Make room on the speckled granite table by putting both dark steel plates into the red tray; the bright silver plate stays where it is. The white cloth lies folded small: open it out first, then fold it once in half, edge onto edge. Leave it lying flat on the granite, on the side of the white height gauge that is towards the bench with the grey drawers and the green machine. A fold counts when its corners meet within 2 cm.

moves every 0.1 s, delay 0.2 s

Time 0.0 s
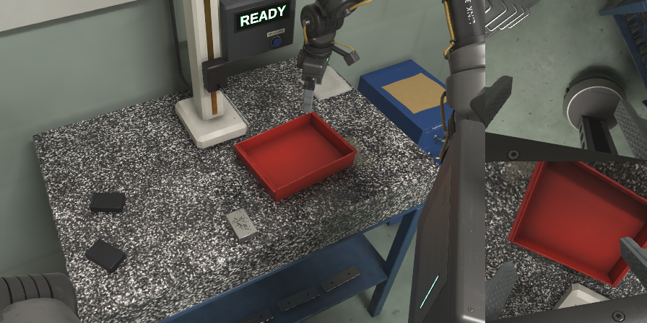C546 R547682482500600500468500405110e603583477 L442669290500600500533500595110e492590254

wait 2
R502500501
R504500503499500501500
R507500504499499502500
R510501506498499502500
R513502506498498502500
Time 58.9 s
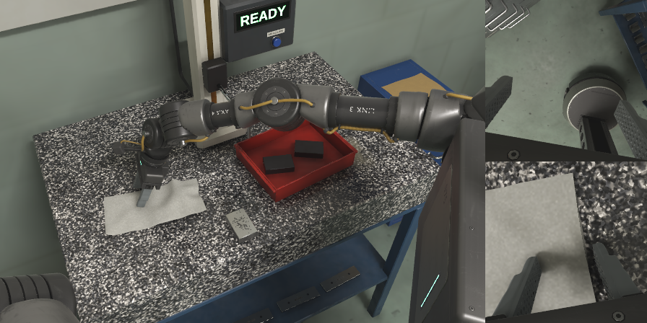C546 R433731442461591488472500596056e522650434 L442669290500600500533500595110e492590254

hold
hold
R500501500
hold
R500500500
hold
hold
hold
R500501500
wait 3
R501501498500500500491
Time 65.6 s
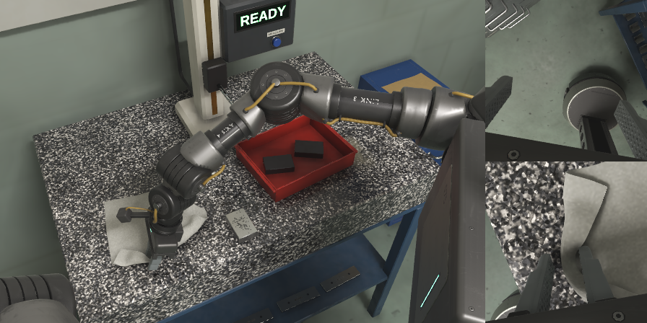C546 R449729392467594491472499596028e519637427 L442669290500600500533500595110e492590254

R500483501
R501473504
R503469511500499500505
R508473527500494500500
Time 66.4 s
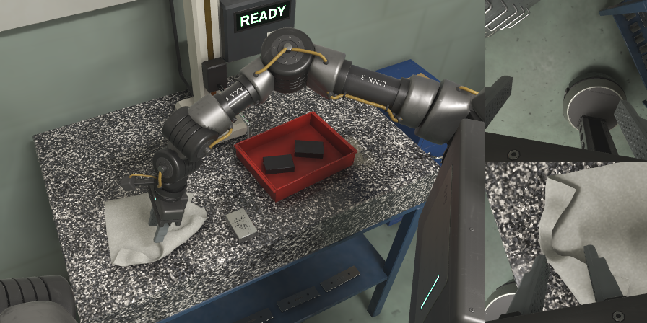C546 R453714404468594488462499593038e524626439 L442669290500600500533500595110e492590254

R516491549500488500500
R513493540500491500500
R509496528500494499500
R504498514500496499500
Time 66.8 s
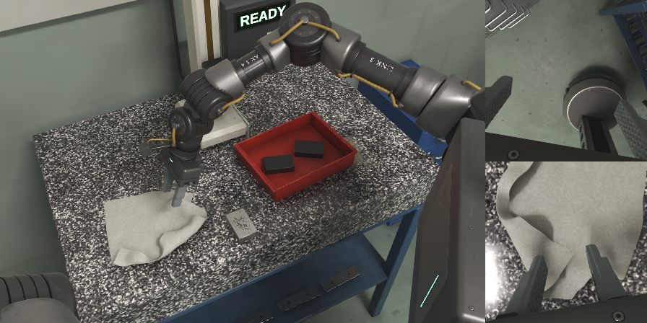C546 R460711426471594482447500585042e534622455 L442669290500600500533500595110e492590254

R501499505500499500503
R500500500500500500500
hold
hold
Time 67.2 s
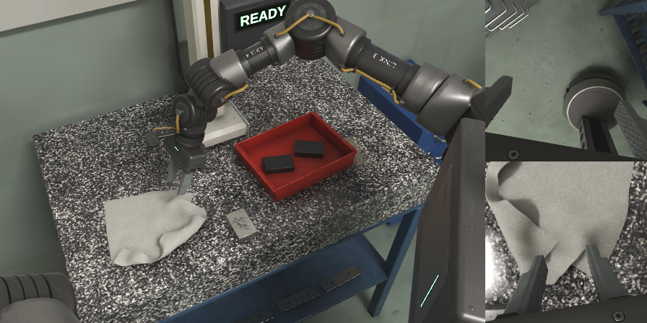C546 R461710431472594481443500582044e538621460 L442669290500600500533500595110e492590254

hold
R502511508502501497486
R503523516504502493466
R503533522506503491500
R503535523507504490474e484525483
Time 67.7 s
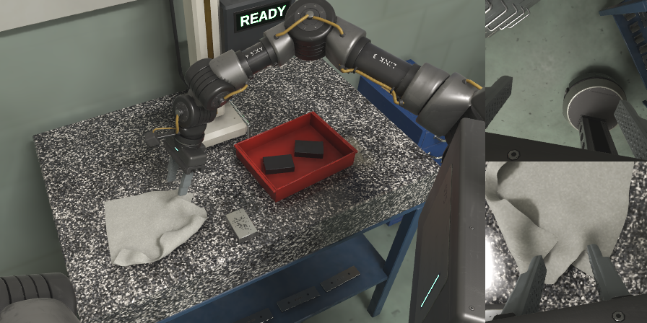C546 R462711432474595482444500583045e537622459 L442669290500600500533500595110e492590254

R504532519506503492500
R503525512504502495500
R502518507e496516493
R501513502501500499500e497514497
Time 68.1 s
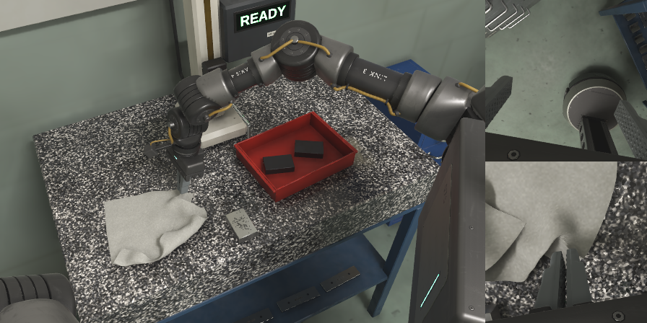C546 R463725441486599490447501585004e531631453 L441669290500600500533500595110e492590254

R501509501e499509499
R500507500e498506500
hold
hold
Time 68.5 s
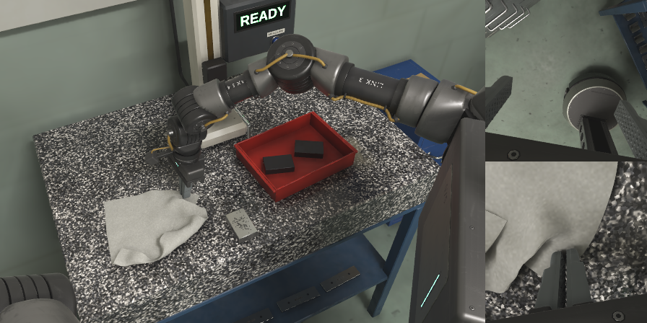C546 R464732443488599492448500585004e529637451 L442669290500600500533500595110e492590254

hold
R502502505
R504502512
R506502519
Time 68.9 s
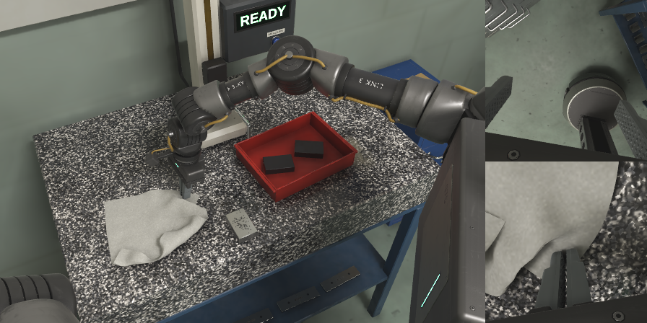C546 R464732443488599493448500585004e529637451 L442669290500600500533500595110e492590254

R507502523
R507502525
R507502524
R506502520
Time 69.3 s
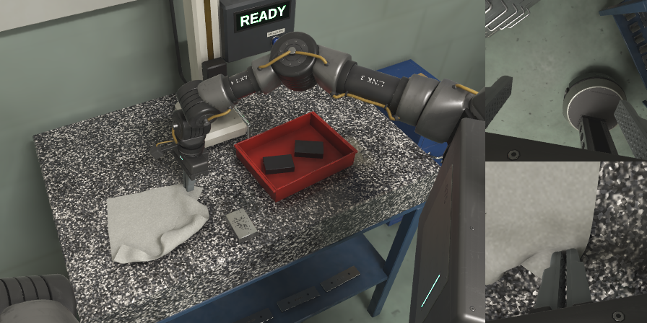C546 R466732451488599492448500585004e531637454 L442669290500600500533500595110e492590254

R504501515
R502495509
R500488502500499500506
R497479490500498501500
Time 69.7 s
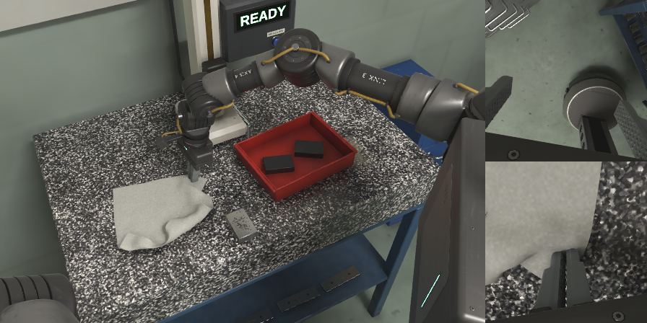C546 R468732457488599492448500585004e534637458 L442669290500600500533500595110e492590254

R496472478499497502510
R493472465497495504500
R490476456496494505508
R488478452496493505500
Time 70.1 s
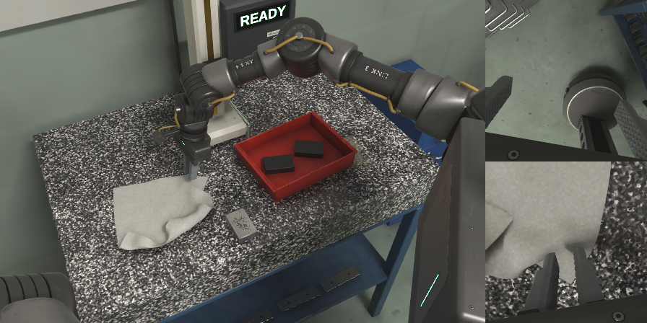C546 R466723452486599491445500584018e535631458 L442669290500600500533500595110e492590254

R489479453496493505504
R491483462497494504500
R494489473498496502500
R497494487499498501500
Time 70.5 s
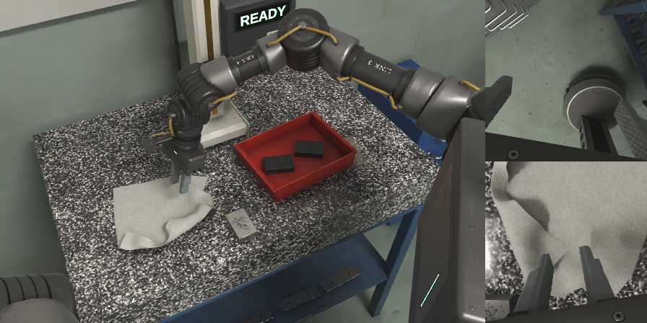C546 R462714433480597484437500578030e534626456 L442669290500600500533500595110e492590254

R500498496
hold
hold
R498509508499499500493
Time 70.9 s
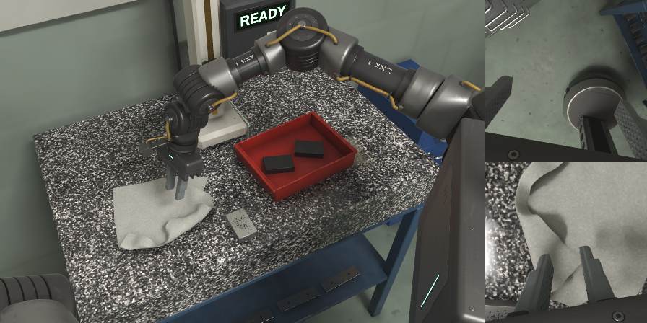C546 R461711427479596483435500576030e533624454 L442669290500600500533500595110e492590254

R495519516498498499481
R493527522498498498500
R493530523498498498482
R496530517498499499500
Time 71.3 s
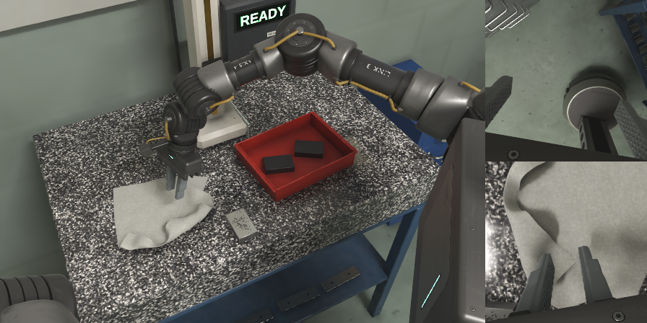C546 R459716432481596480434502575020e532627454 L442669290500600500533500595110e492590254

R499526509499499500500
R501520503
R501515500
R500509499
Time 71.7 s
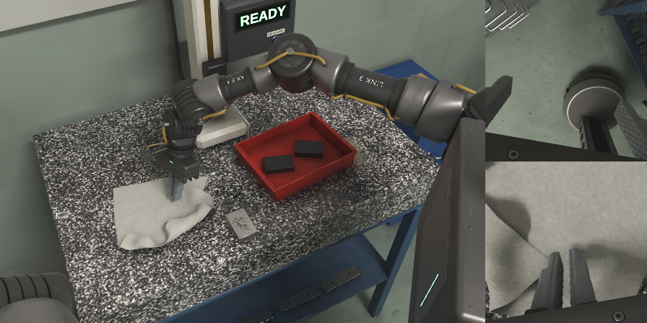C546 R458728438483596478432505573009e530637452 L442669290500600500533500595110e492590254

R500505500
R500503500
hold
hold
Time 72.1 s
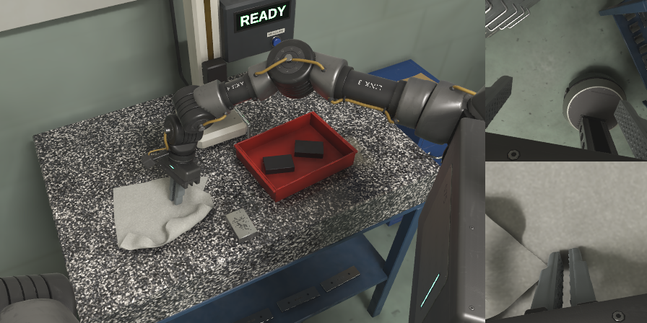C546 R458732438482596478432504573009e530640451 L442669290500600500533500595110e492590254

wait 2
R503502497500500500515
R506501494500500500531
R507501493
R507501493499500500539
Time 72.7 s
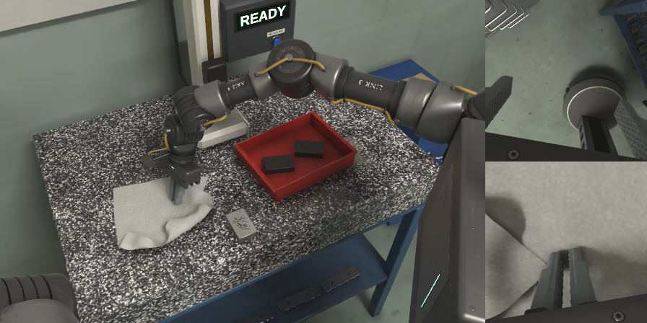C546 R458732437482596478432504573009e530640452 L442669290500600500533500595110e492590254

R507501494
R507501494500500499526
R506502493
R506502493500501499518
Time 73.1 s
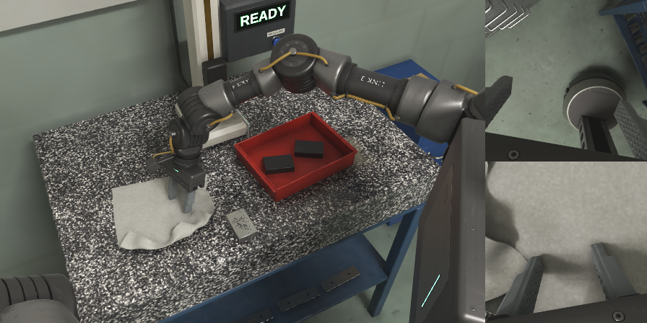C546 R461731434482596478432504573056e532639455 L442669290500600500533500595110e492590254

R508501493
R508501494499500500518
R508501493
R507501494
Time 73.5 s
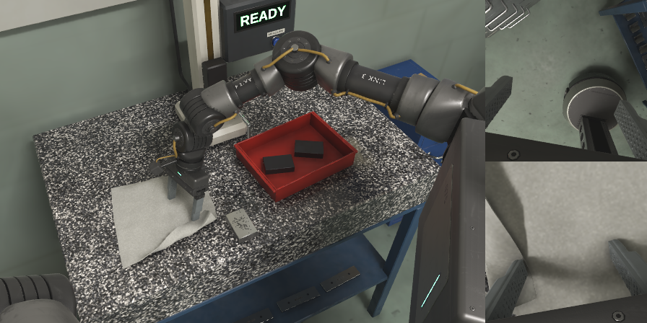C546 R464731431482596479433504574088e533638456 L442669290500600500533500595110e492590254

R505501495
hold
R503500497500500499500
R506498495
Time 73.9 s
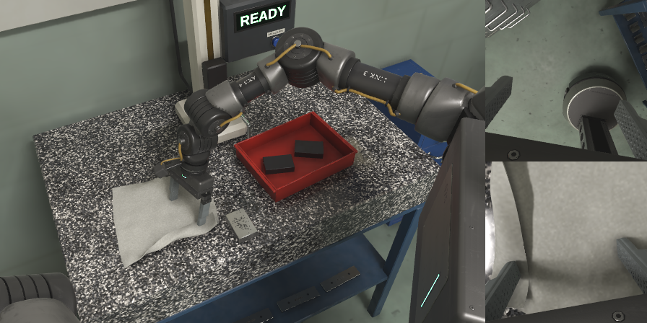C546 R466731429481596478432504573104e534637458 L442669290500600500533500595110e492590254

R511497488
R516496483
R516489482
R512480486500501500493
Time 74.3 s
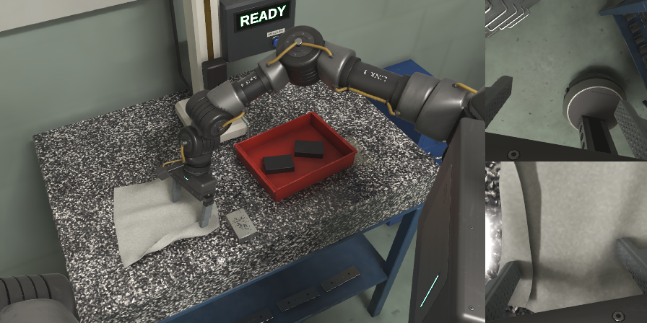C546 R468731427482596478432504574104e535637459 L442669290500600500533500595110e492590254

R502475491500504500500
R492475493500508500478
R482478495500513500500
R478482496501516500478
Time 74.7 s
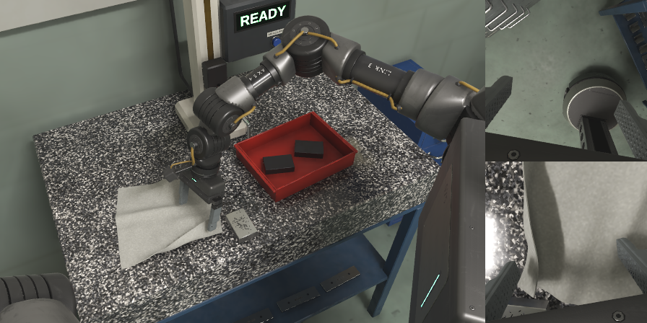C546 R473724421481596479434504575103e537632461 L442669290500600500533500595110e492590254

R475483496502518500500
R474483495502519500483
R473483495501519500500
R475484496501518501492
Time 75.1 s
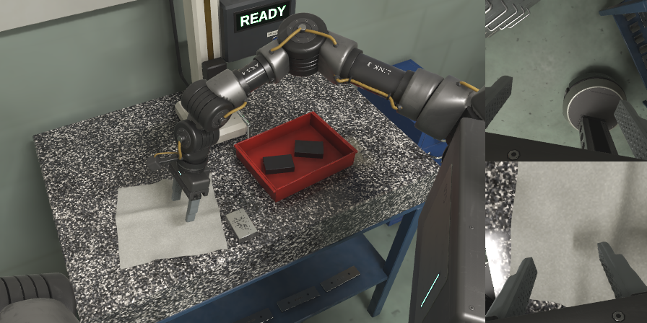C546 R464715419477596485452503588066e533628455 L442669290500600500533500595110e492590254

R481488497502514501500
R487491498501510501500
R493495499
hold
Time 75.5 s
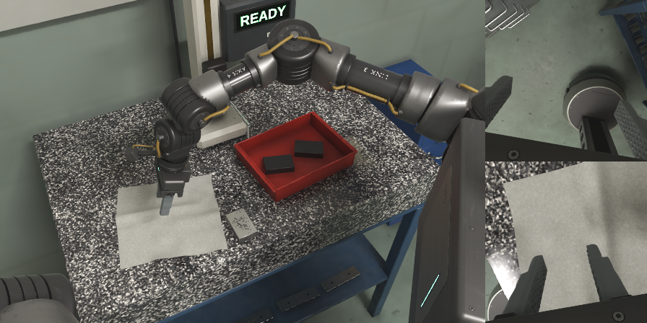C546 R454709417474596492476501597044e527626445 L442669290500600500533500595110e492590254

hold
hold
R498505515
R496511530501500501503
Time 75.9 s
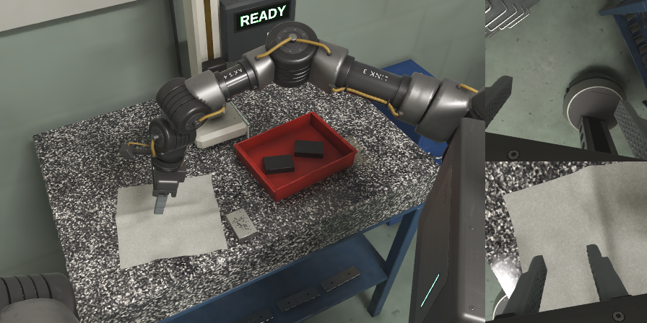C546 R452708417473596494480501598044e526626443 L442669290500600500533500595110e492590254

R495516543
R495519548500500501505
R494521549500500502500
R494521547500500502500
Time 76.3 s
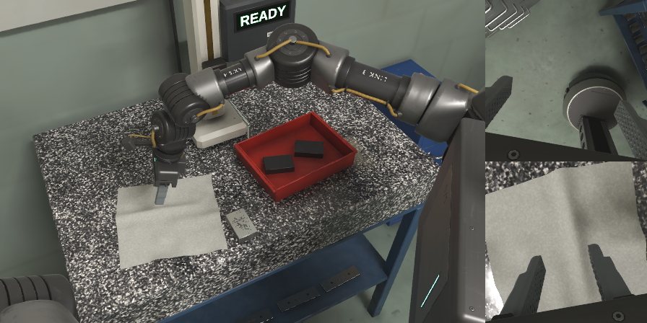C546 R450713430472596494480500598049e528629447 L442669290500600500533500595110e492590254

R496523538500500502500
R498524529499500501500
R499524519
R499521512
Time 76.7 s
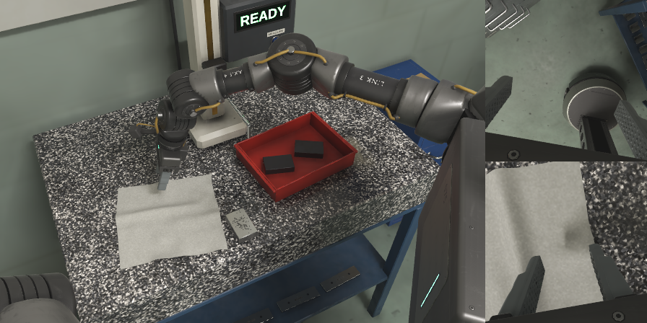C546 R449721447470595494480500598049e529636451 L442669290500600500533500595110e492590254

R500517506500500500500
R500511501
R500508499
R500505500
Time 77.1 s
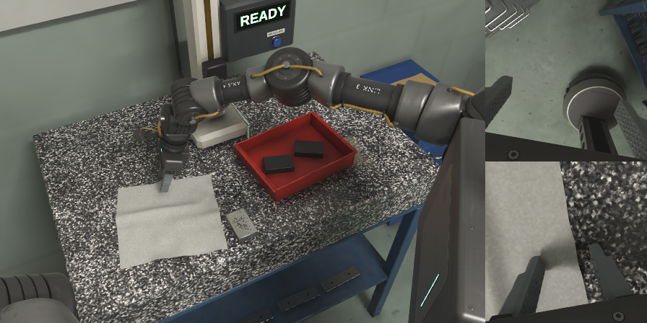C546 R448730453470595493480501598049e528643449 L442669290500600500533500595110e492590254

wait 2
R500502500
hold
R500502500500500500488
R501502497
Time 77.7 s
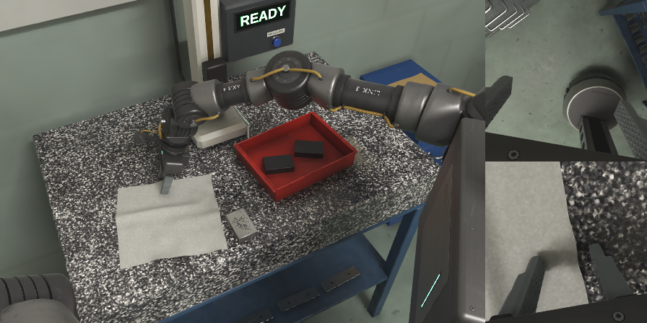C546 R448732452470595493480501598049e528645449 L442669290500600500533500595110e492590254

R501502495500500500477
R502502494
R502502493500500500490
R502502492500500500490
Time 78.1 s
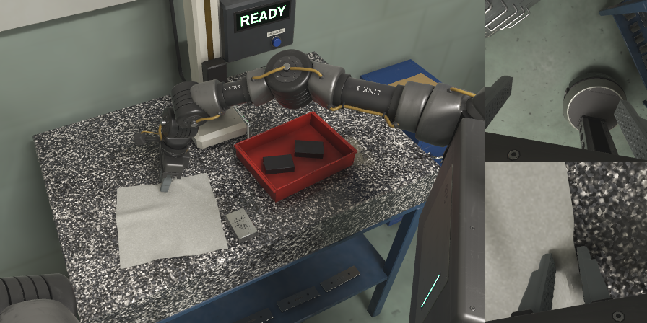C546 R448732451470595493480501598025e528645449 L442669290500600500533500595110e492590254

R502502493501500500493
R502502493500500499493
R501502494
R501502496500500500495
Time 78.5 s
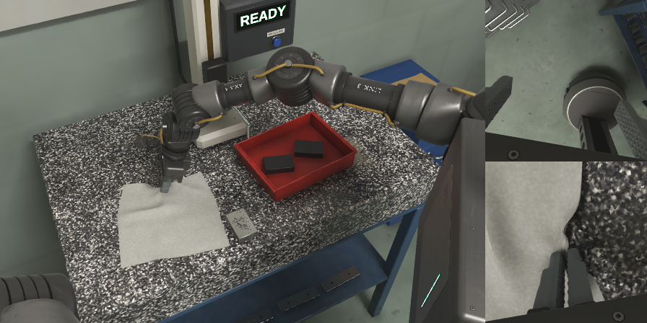C546 R449732448470595493480501598005e529644450 L442669290500600500533500595110e492590254

R501501497
R501498499
R501493498
R501487498
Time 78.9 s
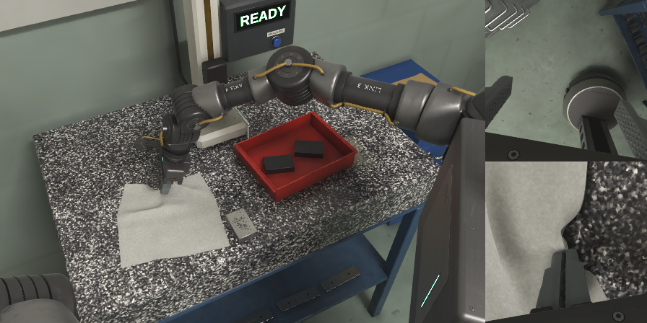C546 R449732447470595493480501598002e529644451 L442669290500600500533500595110e492590254

R501484497
R501485497
R501488498
hold
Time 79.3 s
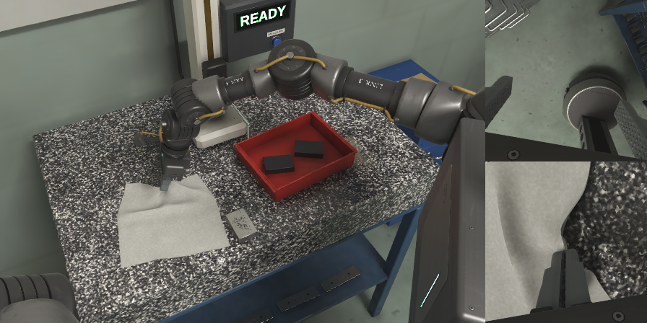C546 R450726446470595493480501598002e530640452 L442669290500600500533500595110e492590254

hold
hold
R500499500
hold
R500494497
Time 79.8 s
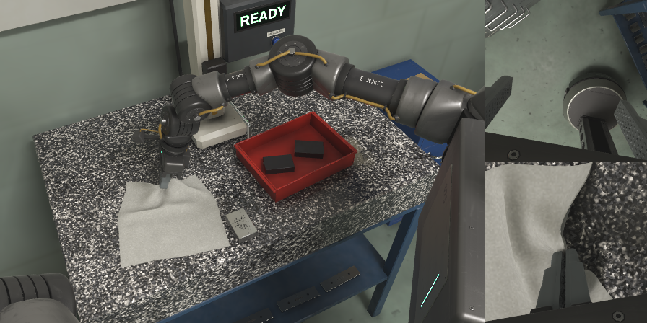C546 R450724445470595493480501598002e530638452 L442669290500600500533500595110e492590254

R502487492
R504478484e502481501
R507473475501499500500e501476499
R508474467
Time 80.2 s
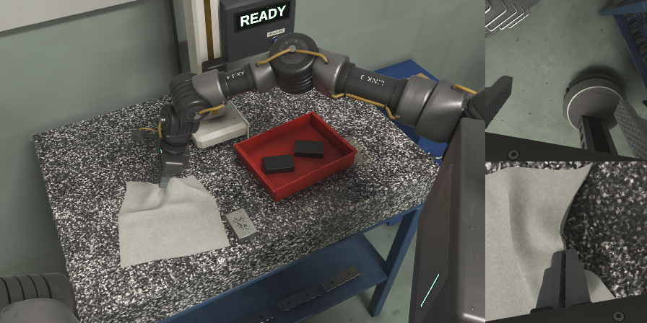C546 R450722444470595493480501598002e530637453 L442669290500600500533500595110e492590254

R509481460
R510493457
R510504457
R510514459500499499500
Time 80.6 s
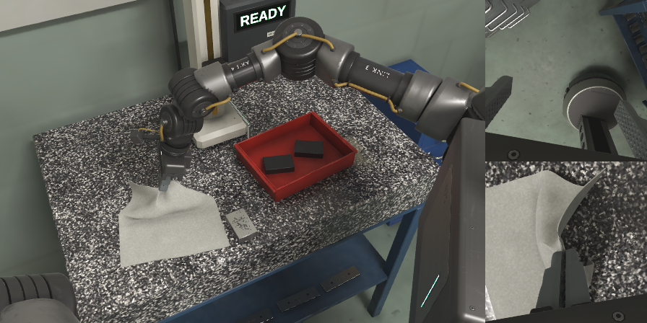C546 R453712430469595494479500598002e531628452 L442669290500600500533500595110e492590254

R509523462
R507528469
R505531476
R504526485
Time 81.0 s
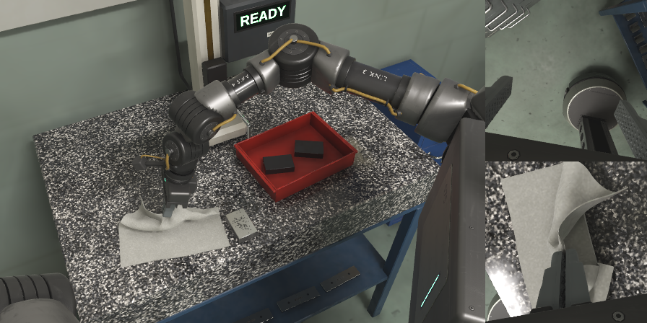C546 R457715415470595494478500598002e528630447 L442669290500600500533500595110e492590254

R503519492
R501511496
hold
R501501500
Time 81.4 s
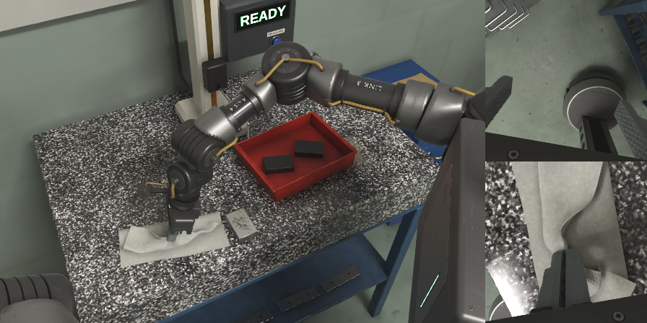C546 R459727406470595494478500598002e525638444 L442669290500600500533500595110e492590254

hold
hold
hold
R500500500
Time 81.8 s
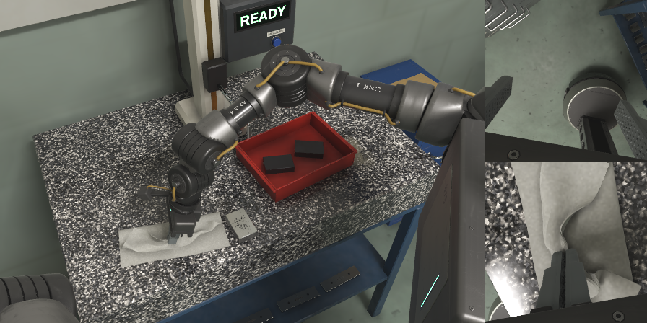C546 R459729406470595493478500598002e525639443 L442669290500600500533500595110e492590254

hold
R500497501
R499491505
R498483511
R497475516500499500500
R496471520
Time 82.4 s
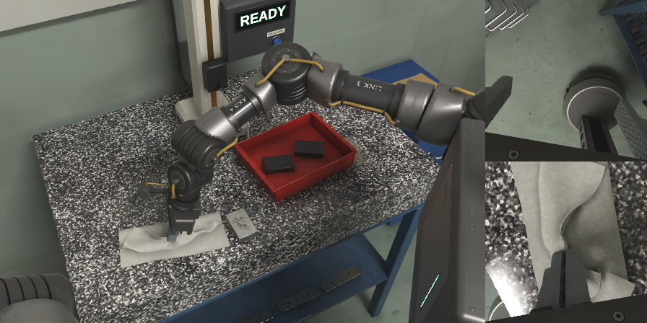C546 R458726407470595494478500598002e526638444 L442669290500600500533500595110e492590254

R495472522
R494476525
R493479529
R493487531
